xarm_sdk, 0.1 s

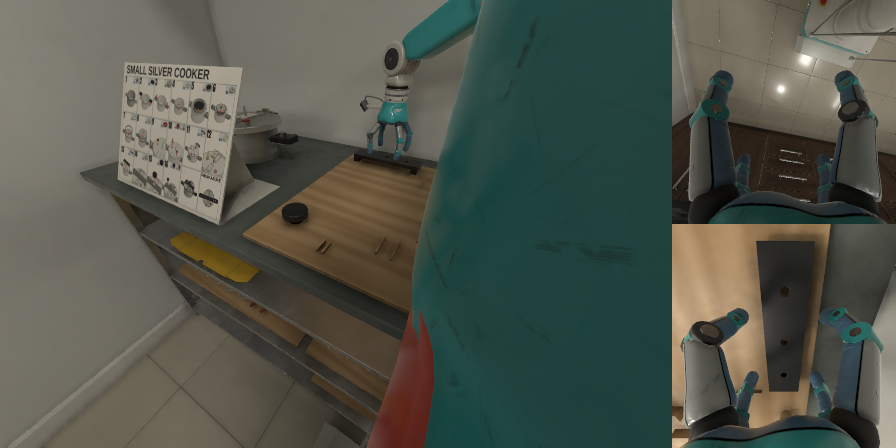R 316 -722 60, 1 0 -100, -72 -69 0, 98, tips 0 -56 123, 56 0 123, 0 56 124, -55 0 123. L 301 298 150, 0 0 -100, -50 -87 0, 126, tips 0 73 123, 73 0 123, 0 -73 123, -73 0 123. Base. Head -60 38. Camera 119 -75 292, 39 -68 -62, -87 -50 0
right.set_servo_cartesian([315.6, -721.9, 60.1, -179.8, -0.3, -46.2])
right.set_gripper_position(661)
right.move_thumb(0.0, -55.9, 122.8)
right.move_index(55.7, 0.0, 122.9)
right.move_middle(0.0, 55.6, 123.5)
right.move_ring(-55.3, 0.0, 123.4)
left.set_servo_cartesian([301.4, 297.7, 150.5, -179.9, 0.1, -29.9])
left.set_gripper_position(850)
left.move_thumb(0.0, 72.7, 123.1)
left.move_index(72.8, 0.0, 123.1)
left.move_middle(0.0, -72.8, 123.1)
left.move_ring(-72.8, 0.0, 123.1)
base.move(0.0, 0.0, 0.0)
head.move(-59.9, 38.0)

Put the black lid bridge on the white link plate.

right.set_servo_cartesian([316.1, -722.0, 54.4, -179.8, -0.3, -46.2])
right.set_gripper_position(663)
right.move_thumb(0.0, -56.1, 122.8)
right.move_index(56.1, 0.0, 123.7)
right.move_middle(0.0, 55.9, 123.5)
right.move_ring(-55.4, 0.0, 123.6)
left.set_servo_cartesian([301.3, 297.7, 150.5, -179.9, 0.1, -30.0])
head.move(-59.8, 38.0)
